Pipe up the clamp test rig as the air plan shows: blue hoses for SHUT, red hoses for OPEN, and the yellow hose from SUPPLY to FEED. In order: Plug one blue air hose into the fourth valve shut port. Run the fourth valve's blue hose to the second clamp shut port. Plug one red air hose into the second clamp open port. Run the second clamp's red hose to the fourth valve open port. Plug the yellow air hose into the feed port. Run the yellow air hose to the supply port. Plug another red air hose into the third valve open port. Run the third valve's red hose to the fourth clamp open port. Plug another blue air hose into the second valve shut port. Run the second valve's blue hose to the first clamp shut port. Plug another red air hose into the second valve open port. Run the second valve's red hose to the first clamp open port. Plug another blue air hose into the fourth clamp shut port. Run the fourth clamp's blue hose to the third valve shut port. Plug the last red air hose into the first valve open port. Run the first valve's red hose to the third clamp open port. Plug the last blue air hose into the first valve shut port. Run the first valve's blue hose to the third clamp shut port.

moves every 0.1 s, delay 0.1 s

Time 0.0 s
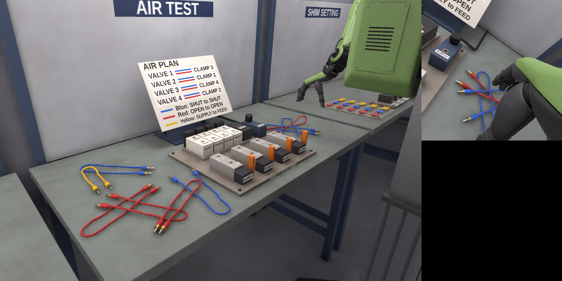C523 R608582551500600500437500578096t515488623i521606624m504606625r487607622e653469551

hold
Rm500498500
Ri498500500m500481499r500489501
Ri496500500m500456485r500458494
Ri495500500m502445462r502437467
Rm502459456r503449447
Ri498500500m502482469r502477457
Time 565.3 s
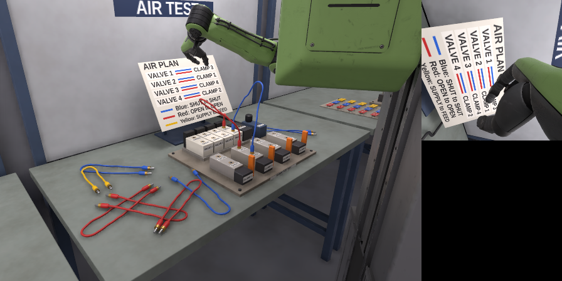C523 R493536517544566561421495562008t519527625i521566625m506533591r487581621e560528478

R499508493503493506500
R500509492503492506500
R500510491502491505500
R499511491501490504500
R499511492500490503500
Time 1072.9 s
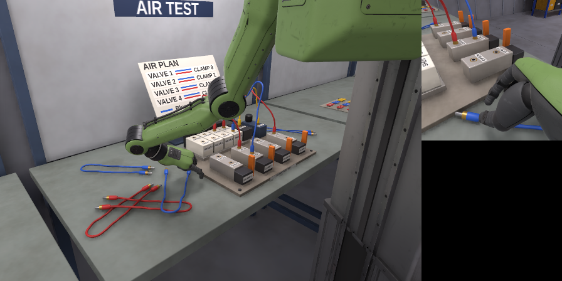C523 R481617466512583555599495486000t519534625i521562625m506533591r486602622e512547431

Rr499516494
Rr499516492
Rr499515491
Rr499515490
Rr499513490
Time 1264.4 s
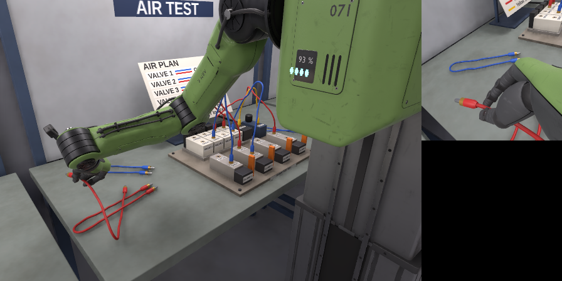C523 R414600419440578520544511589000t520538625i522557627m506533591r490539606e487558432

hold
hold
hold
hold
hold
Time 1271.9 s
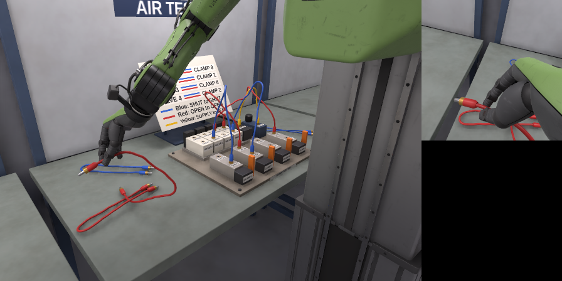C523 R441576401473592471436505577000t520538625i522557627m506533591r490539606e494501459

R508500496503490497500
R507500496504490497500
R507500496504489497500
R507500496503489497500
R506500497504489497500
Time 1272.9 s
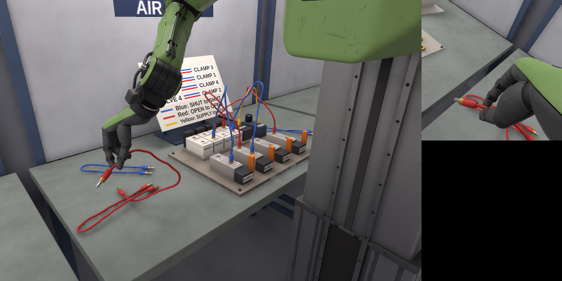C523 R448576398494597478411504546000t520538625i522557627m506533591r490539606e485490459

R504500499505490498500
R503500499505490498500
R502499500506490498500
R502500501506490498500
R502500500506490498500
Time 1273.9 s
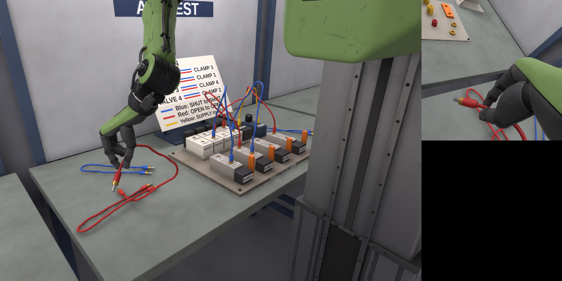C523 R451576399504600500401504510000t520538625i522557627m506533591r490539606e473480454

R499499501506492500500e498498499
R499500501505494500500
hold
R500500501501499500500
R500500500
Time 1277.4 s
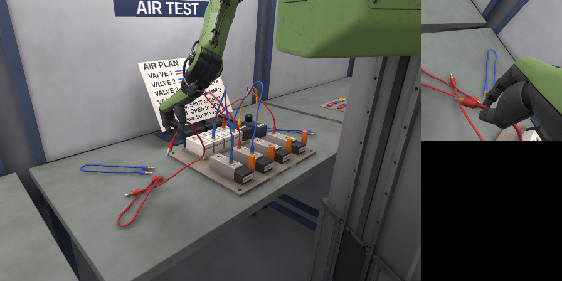C523 R477576443508599507408504540000t520538625i522557627m506533591r490539606e515478481

hold
hold
hold
hold
hold
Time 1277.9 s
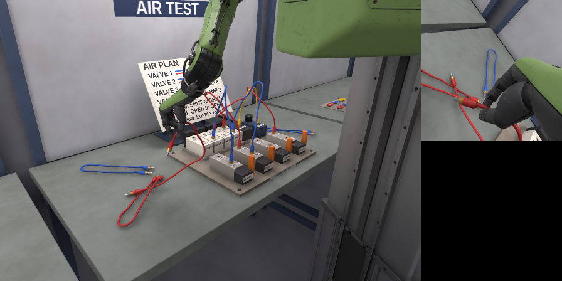C523 R477576443508599507408504540000t520538625i522557627m506533591r490539606e515478481

hold
hold
hold
hold
R499500501502498499500
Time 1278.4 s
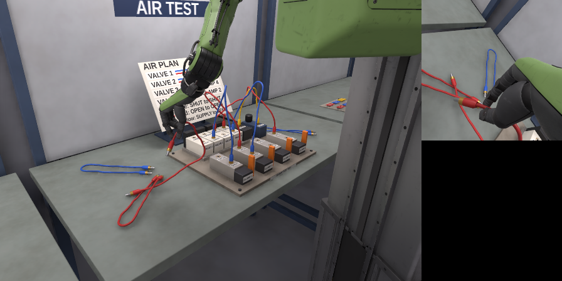C523 R477576443508599507408504540000t520538625i522557627m506533591r490539606e515478481

R499499503504495498500
R498499504506493498500
R498499506507492498500
R498499507508492497500
R498499508508492497500e491495498
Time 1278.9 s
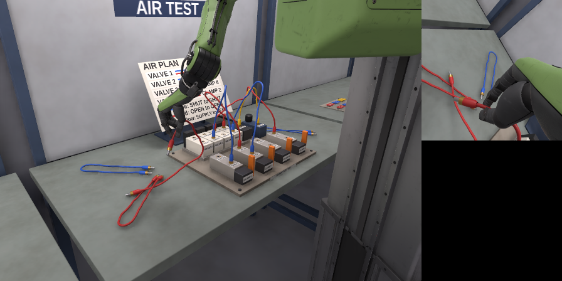C523 R476576445509598516405504531000t520538625i522557627m506533591r490539606e514477481

R496499507508492497500
R496498508508492497500
R495498510509492498500
R495497512509493498500
R495497512509494498500e506503502
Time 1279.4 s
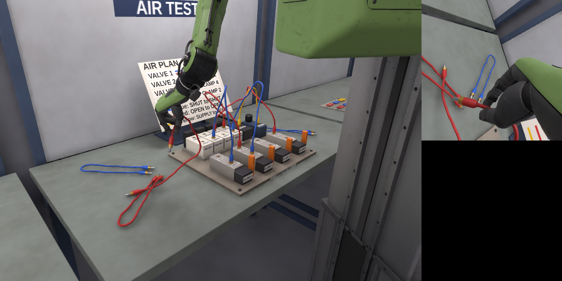C523 R474575450510594533402505517000t520538625i522557627m506533591r490539606e508474480

R495496512508495499500
R496496513509496499500e513507503
R496496514509497499500e520511504
R495497513508497499500e523514504
R495496513508497499500e513508502
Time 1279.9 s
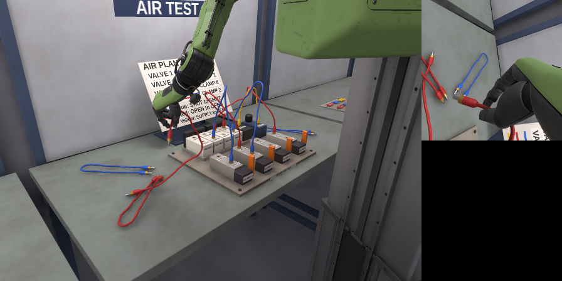C523 R471573458509587549401505509000t520538625i522557627m506533591r490539606e515478481

R495496513507498499500
R494496513507498499500e480486497
R494496513507499500500e470481494
R495496512507499500500
R496495512507500500500
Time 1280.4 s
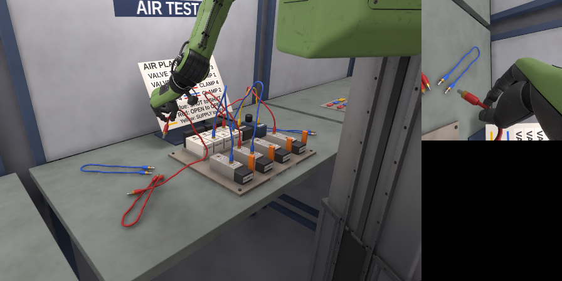C523 R468571466509579560400506506000t520537625i522557627m506533591r490537604e510475480

R497495513506500500500
R497495513506500500500
R497495513506501500500
R495494513506501500500
R494494513506502501500
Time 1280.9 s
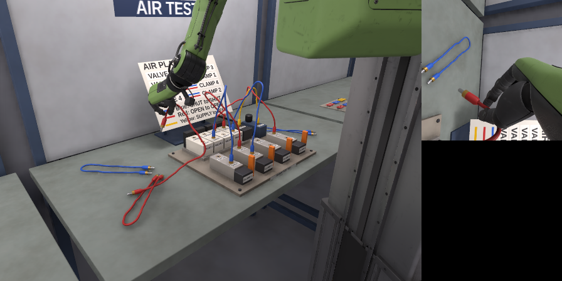C523 R466568473509572569400505507000t520537625i522557627m506533591r490537604e509474480

R495494512505502501500
R496494512505502501500
R496494512505502501500
R496494512504502501500
R496495510504502502500
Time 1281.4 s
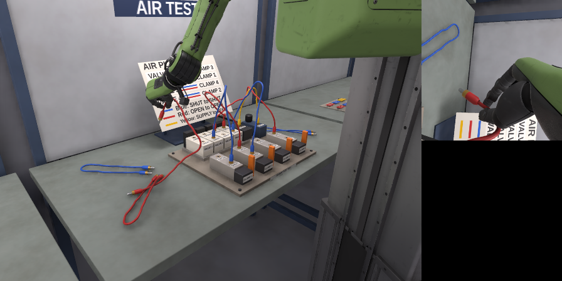C523 R463565481510565576401502511000t520537625i522557627m506533591r490537604e511475480

R497495508503502502500
R498497504
hold
hold
hold
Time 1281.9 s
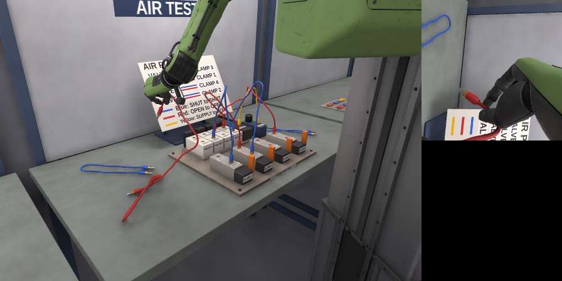C523 R462563484511562578401500514000t520537625i522557627m506533591r490537604e511475480

hold
hold
hold
hold
Rr499504506
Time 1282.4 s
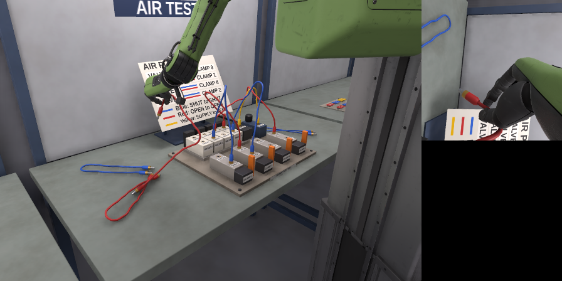C523 R462563484511562578401500514000t520537625i522557627m506533591r490537604e511475480

hold
Rr499504505
hold
hold
hold
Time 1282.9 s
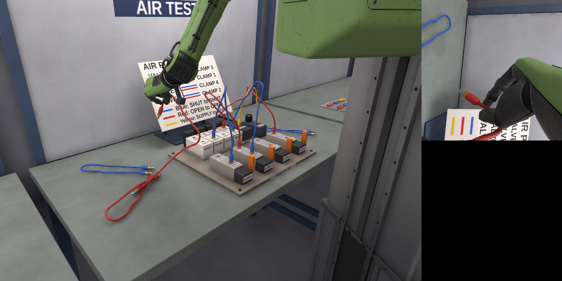C523 R462563484511562578401500514000t520537625i522557627m506533591r489541610e511475480

hold
hold
hold
hold
hold
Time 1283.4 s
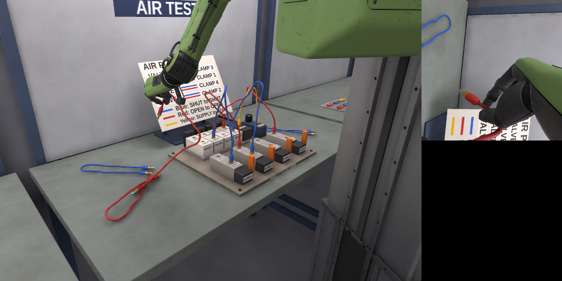C523 R462563484511562578401500514000t520537625i522558627m506533591r489542610e511475480

R501500500
hold
R500500500
hold
hold
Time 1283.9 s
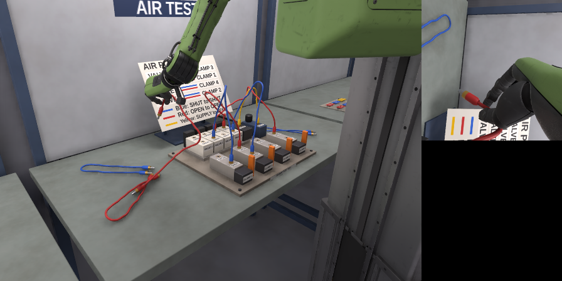C523 R462563484511562578401500514000t520537625i522558627m506533591r489542610e511475480

R501503503499500499500
R501506505
R501507507499500499500
R501508508499500498500
R502509509498500498500
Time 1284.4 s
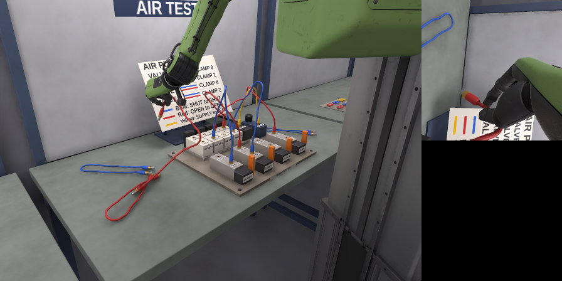C523 R462565486512562577401501514000t520537625i522558627m506533591r489542610e511475480

R502508509498500499500
R502508508498500499500
R502508508498500499500
R503508509498500499500
R503508509498500498500
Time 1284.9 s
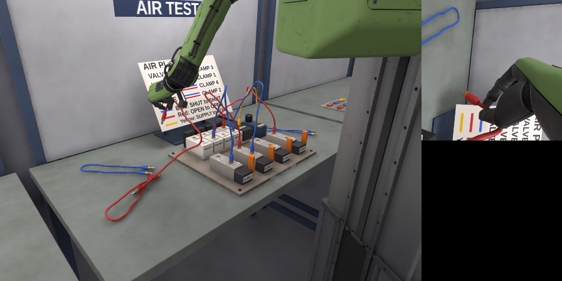C523 R463570491514564575401504514000t520538625i522558627m506533591r489542610e513477481

R503508508498500498500
R504507509498500499500
R504507509498500499500
R503507508
R502506507498500499500e506503501
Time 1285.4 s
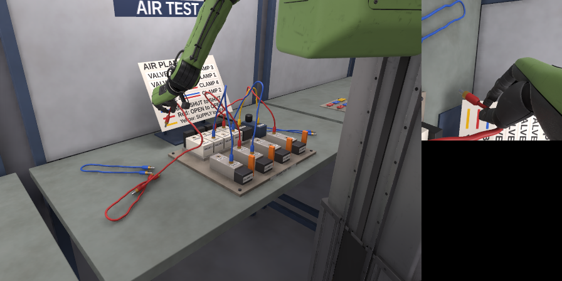C523 R465574496516566573401507514000t520538625i522558627m506533591r489542610e514477481

R502505506
R503503504499500499500
hold
R500500499
hold
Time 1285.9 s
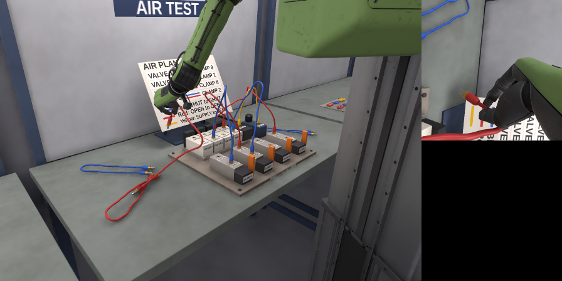C523 R466577499517567572401509514000t520538625i522558627m506533591r489542610e515478481

hold
hold
hold
R500497500
R500494500
R500494500
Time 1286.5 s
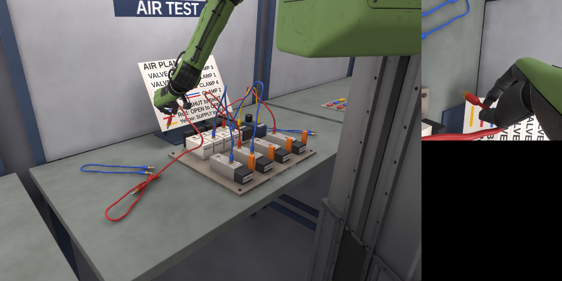C523 R466576499517567572401510514000t520538625i522558627m506533591r489542610e516478481

R500497499
hold
hold
hold
hold
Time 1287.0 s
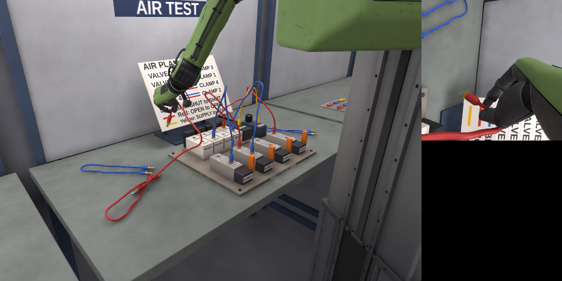C523 R466575499517567572401510514000t520538625i522558627m506533591r489542610e517477481

R503501502500501500500
R506503505501501499500
R508504506501501499500
R508504506501501499500
R508504506501501499500
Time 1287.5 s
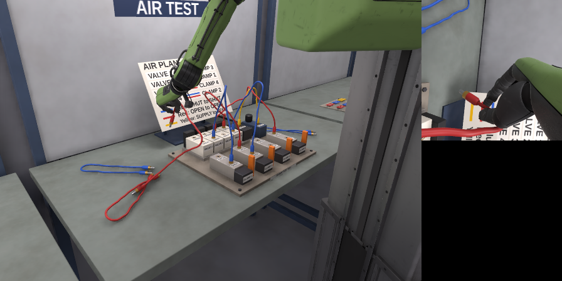C523 R469576501519567572402511516000t520538625i522558627m506533591r489542610e518477482

R508504506501502499500
R508504506501502499500
R508504506500501499500
R507503506500501498500
R507503505501501498500
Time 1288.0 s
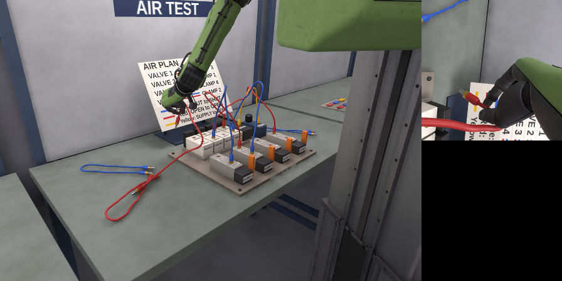C523 R473578505522565572403513518000t520538625i522558627m506533591r489542610e521479482

R508504505
R508504506500501499500
R508504506501502499500
R509503506501502499500
R509503506501501499500
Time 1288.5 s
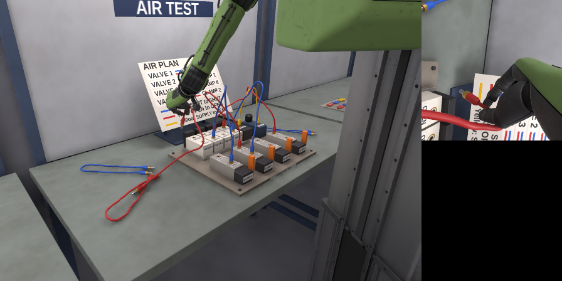C523 R477580508527564572404515522000t520538625i522558627m506533591r489542610e525481482

R507504505501501498500
R508504505
R509503505500501499500
R508503505501501499500
R508503505501502499500
